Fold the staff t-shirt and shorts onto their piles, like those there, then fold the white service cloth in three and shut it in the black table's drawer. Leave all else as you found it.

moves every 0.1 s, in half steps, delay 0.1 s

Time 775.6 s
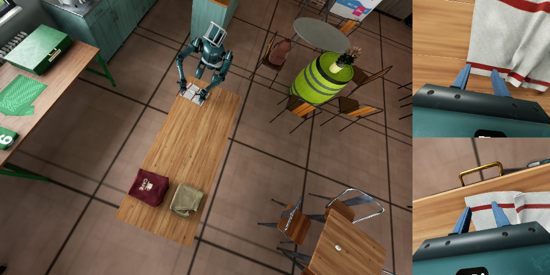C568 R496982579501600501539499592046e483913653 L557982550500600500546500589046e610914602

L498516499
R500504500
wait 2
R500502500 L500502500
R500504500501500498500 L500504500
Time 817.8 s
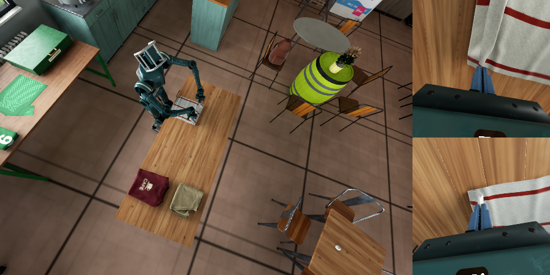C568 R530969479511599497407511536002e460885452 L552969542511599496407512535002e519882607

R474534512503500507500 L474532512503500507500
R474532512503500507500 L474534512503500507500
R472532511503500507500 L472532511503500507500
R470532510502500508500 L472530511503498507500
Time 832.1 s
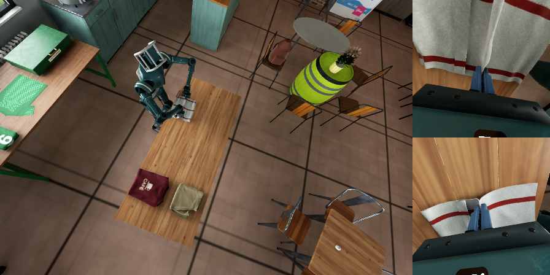C568 R492980494499600502404499529003e449889443 L508980558500600501404500527003e518886622

R514438492498504496500 L526436493498504496500
R516438494497504493500 L527438491499504494500
R517438492497502493500 L528438489499504494500e502460501
R519438493497502493500 L528440489500504493500e502460501
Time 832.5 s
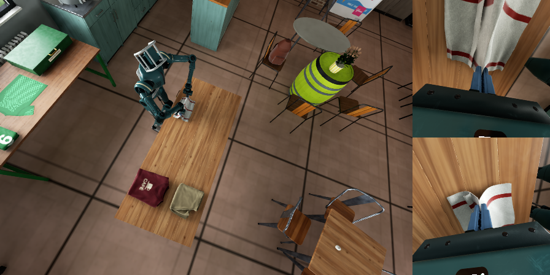C568 R495966492502600501405502532003e447882440 L513966556502600499404503529003e518878625

R520440491497504493500e498480499 L531440489498504492500e500464504
R521440490497504493500e496464495 L534440488497504493500e498468503
R520440491499504494500 L534440488497504493500
R521438492499504494500 L534440488497504493500
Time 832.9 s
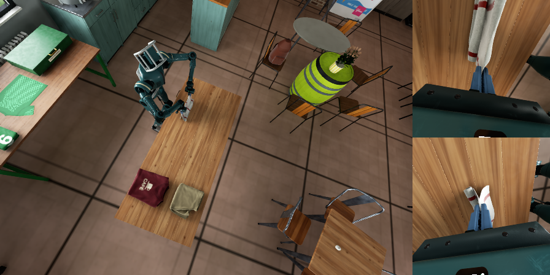C568 R499953491507600499406507534003e446875438 L520953554507600498406508532003e518870625

R523440491497504493500 L534440488499502494500
R524440489495502492500 L534440488498502492500
R525442487495502492500 L532442487498502492500
R527440487497502493500 L534440488498500492500
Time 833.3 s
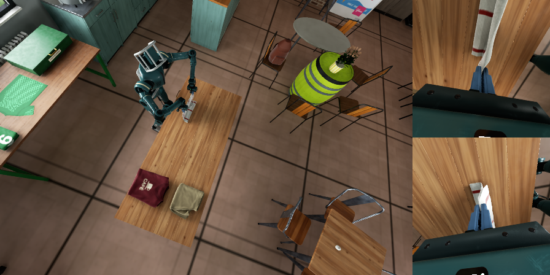C568 R503939489512599497408512536003e445868438 L527939551512599496407513534003e517864626

R529440488497500493500 L535442486496500491500e496470500
R531440489496500491500 L536442488496500491500e495468497
R532442487496500491500 L536440488498500492500
R533442485495500492500 L535440489498500492500
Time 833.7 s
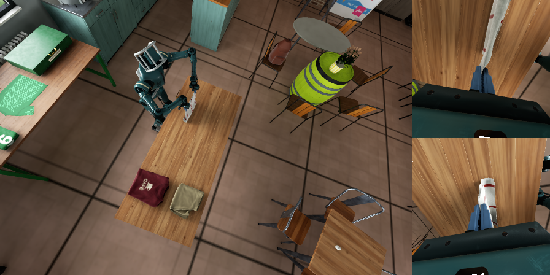C568 R510926486518598495409519536003e445863438 L534926548519598493408520534003e517858626

R533442485495500492500 L536442488496500491500
R537440486496500491500 L538442489496500491500
R538442484496500491500 L536442488496500491500
R540442483495500492500 L535442486496500491500
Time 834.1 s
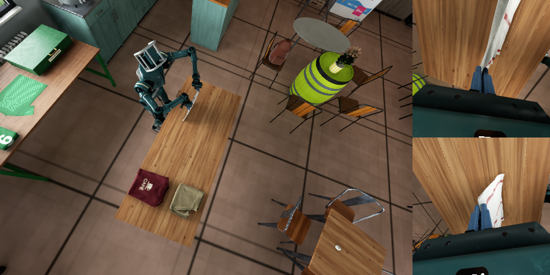C568 R517913483524597493410525536003e445858440 L542913546524597491409526534003e516853625

R540446483495500492500 L535444486498500492500e494474487
R533454485495500492500e505478510 L531454489498500492500
R524468489497502493500e504480509 L521468492
R513482494 L512482496
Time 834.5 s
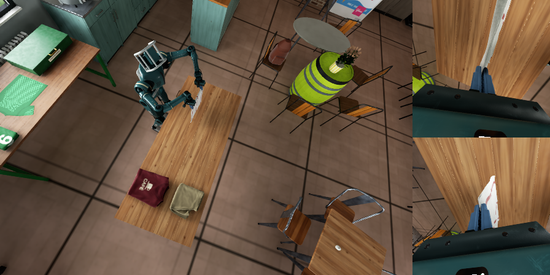C568 R525902480529595491411530535003e447853442 L549903543529595489411531533003e515849622

hold
hold
hold
hold
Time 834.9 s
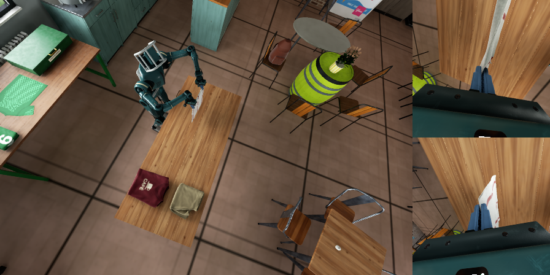C568 R527899479531595490412532535003e447852443 L551899542531595489411533533003e515848621

hold
hold
hold
hold
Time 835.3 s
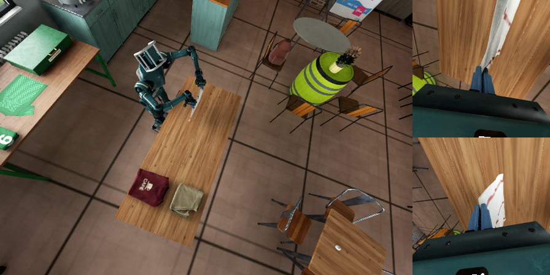C568 R527899479531595490412533535003e447852443 L551900542531594489411533533003e515848621

hold
hold
hold
hold
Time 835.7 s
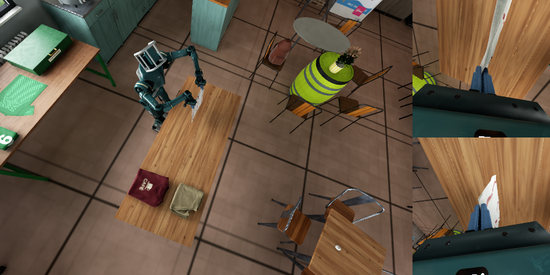C568 R527899479531595490412533535003e447852443 L551900542531594489411533533003e515848621

hold
hold
B496502500
B489507500
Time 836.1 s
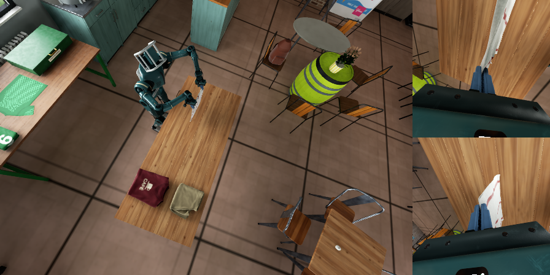C568 R527899479531595490412533535003e447852443 L551900542531595489411533533003e515848621

B479513500
B470519500
B462524500
B456528500
